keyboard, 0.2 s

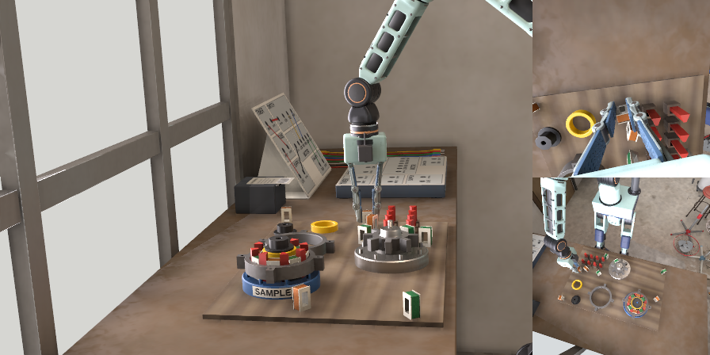R 207 454 1737, 0 100 0, 99 0 -10, 23. Base. Camera 495, -1 20 98, 100 6 0

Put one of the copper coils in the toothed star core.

> r17 s2 x11
